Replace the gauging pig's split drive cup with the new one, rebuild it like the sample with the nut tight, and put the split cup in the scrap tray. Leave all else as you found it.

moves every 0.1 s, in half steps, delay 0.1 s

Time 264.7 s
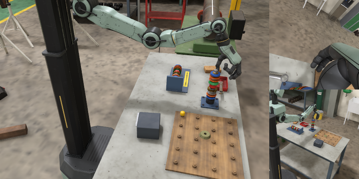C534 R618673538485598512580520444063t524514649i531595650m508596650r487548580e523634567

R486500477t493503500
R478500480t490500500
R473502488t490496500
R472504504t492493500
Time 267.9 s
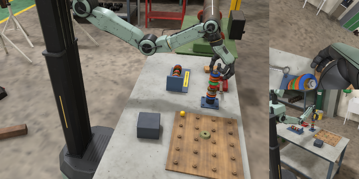C534 R610673540485598512580519444061t519516649i531595650m508596650r487548580e518644568

R530498506
R532500499
R526500489
R519500481
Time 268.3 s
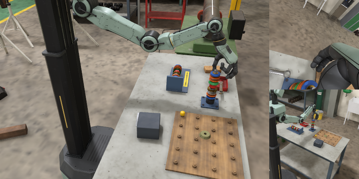C534 R615673541484598512580520444062t520515649i531595650m508596650r487548580e521639568

R513498476t499504500
R506500475t497505500
R497500473t495505500
R485500476t493503500
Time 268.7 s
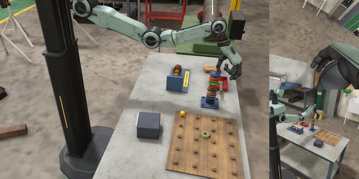C534 R619673538485598512580520443061t525516649i531595650m508596650r487548580e523633567

R476502479t489502500
R471504485t487498499
R470506498t489493500
R476506515t493490500
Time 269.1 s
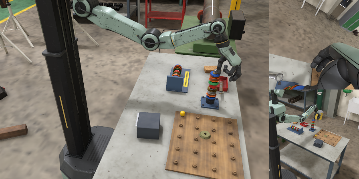C534 R616673533485598512580519443051t520526648i531595650m508596650r487548580e521636565

R485504524t498492500
R496502525t503496500
R504500522t507498500
R512498517t507501501
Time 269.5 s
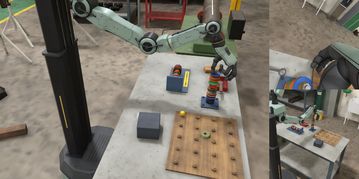C534 R612674537485598512580519444062t512514648i531595650m508596650r487548580e519642566

R520498514t508503501
R524498508t508505501
R525500498t506508500
R521502486t502508500
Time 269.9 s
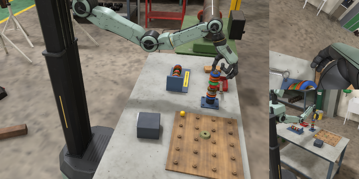C534 R615673540485598512580519444066t520511649i531595650m508596650r487548580e521638568

R514500478t499507499
R504500475
R496502476t496504499
R486502479t494501500
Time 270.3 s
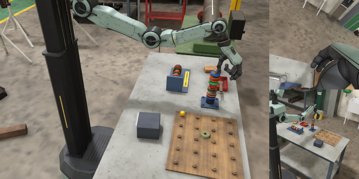C534 R619673537485598513580520444057t526519648i531595650m508596650r487548580e523633566

R479502482t491499500
R476502492t492496501
R473502503t494493501
R477502514t496490501
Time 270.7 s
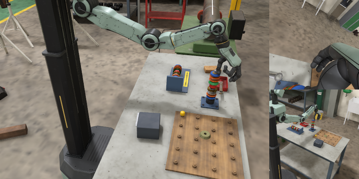C534 R615673533485598512580519443052t518525648i531595650m508596650r487548580e520638565

R485502524t500490500
R495502527t502493500
R503502527t505494500
R512500521t507498501
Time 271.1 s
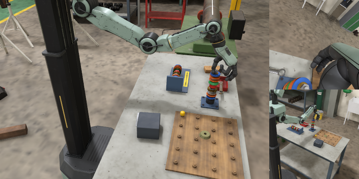C534 R612674537485598512580519444062t513515648i531595650m508596650r487548580e519641566

R519500517t507501501
R524500508t507504501
R525500500t505507500
R519500489t503509500
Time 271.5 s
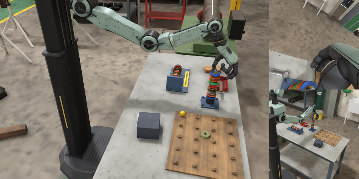C534 R615674540485598512580520444068t519509649i531595650m508596650r487548580e521638568

R512498481t500509499
R502498476
R493500475t495505500
R486502479t493500500
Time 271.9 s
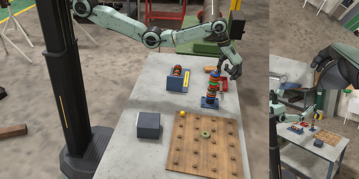C534 R619673537485598512580520443057t526520648i531595650m508596650r487548580e523633566

R479502484t491498500
R474502492t492495500
R472502504t493493500
R476504515t495489501
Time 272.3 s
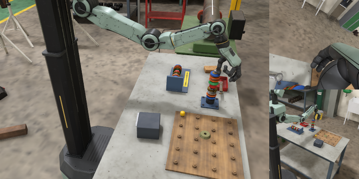C534 R616673533485598512580519443050t520526648i531595650m508596650r487548580e521636565

R480504522t499488501
R482500515t502492501
R482500504t504495501
R487502498t504500500
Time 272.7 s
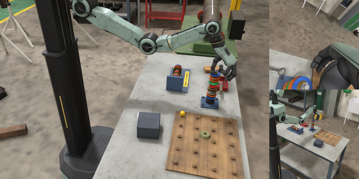C534 R611673536485598512580519444062t515514649i531595650m508596650r487548580e518643566

Rt503504500
hold
R500498500
R501498504
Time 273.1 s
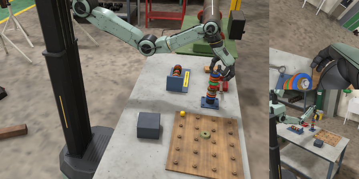C534 R609674536485598512580519444061t519516649i531595650m508596650r487548580e517644566

R509500514
R519500523
R524498521
R528498513t502502500
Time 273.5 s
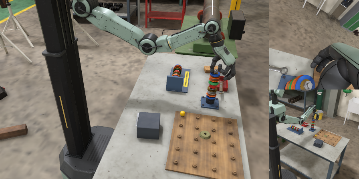C534 R611674539485598512580520444062t518515649i531595650m508596650r487548580e519643567

R529500503
R525500493t502506500
R520500484t501507499
R511500477t499507499
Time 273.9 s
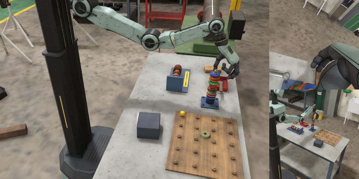C534 R617673540484598512580520444063t521513649i531595650m508596650r487548580e522635568

R501500474t498506499
R493502475t496504500
R486502477t494502500
R478502480t491500500
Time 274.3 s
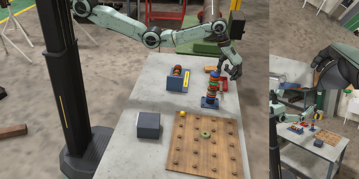C534 R618673536485598513580520443057t526520648i531595650m508596650r487548580e523633566

R475504490t491496500
R473504501t493493500
R475504513t494490501
R482504521t498489501
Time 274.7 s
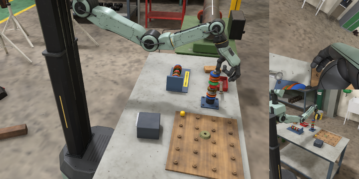C534 R614673534485598512580519443051t517525648i531595650m508596650r487548580e520638565

R494504525t502490501
R500504525t504492501
R496500525t507496501
R487500517t506500500
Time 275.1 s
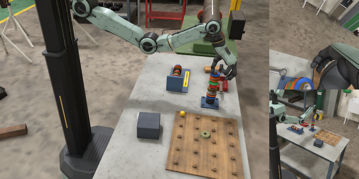C534 R612673539485598512580519444065t515511649i531595650m508596650r487548580e519642568

R488502508t504503500
R494500502t502504500
Rt500504500
hold
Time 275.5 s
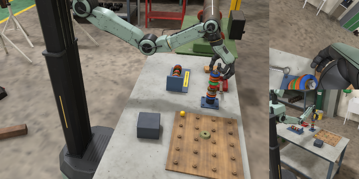C534 R610673541485598512580519444063t520514649i531595650m508596650r487548580e518644568

R500498500
R500482500
R499466498
R499458498
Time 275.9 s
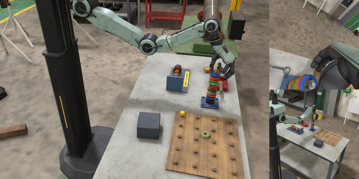C534 R610672541485598512580519444061t519516649i531595650m508596650r487548580e518643568

R500464500
R500478500
hold
R500500500
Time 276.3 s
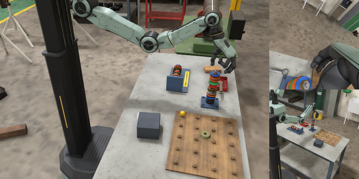C534 R610664540485598512580519444061t519516649i531595650m508596650r487548580e520640568

hold
Ri500501500
Rt519508501i501513500m500505501r500500502
Rt551535492i502539493m500524502r500499519
Rt563561473i503555482m499551497r496530556
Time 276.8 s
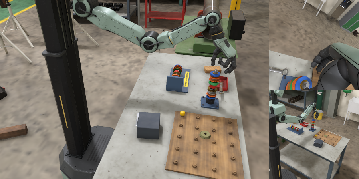C534 R610664540485598512580519444062t531520650i531604650m508599651r487548581e520640568

Rt543579453i503558469m498572479r492592555
Rt496579446i502537474m498554477r492616520
Rt482552462i500517485r495594479
Rt488521483m499512488r499532483
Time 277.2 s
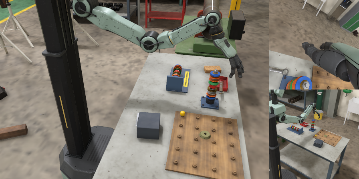C534 R610664540485598512580519444034t576619592i535669619m506675631r478660629e520640568

Rt497503497i499491507m499503497r500507493
Rt503497502i498466517m500480511r501488508
Rt504494505i497443512m500447517r503464513
Rt505493506i497446500m501436505r504442507
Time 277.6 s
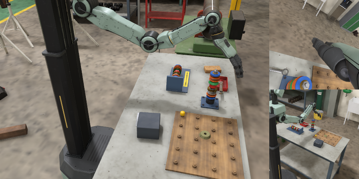C534 R610664540485598512580519444015t574622589i533646633m506665636r478660628e520640568

Rt505494504i498463491m500449493r503445495
Rr502468492
Rt502498501i500494497m500490496
Rr500495498
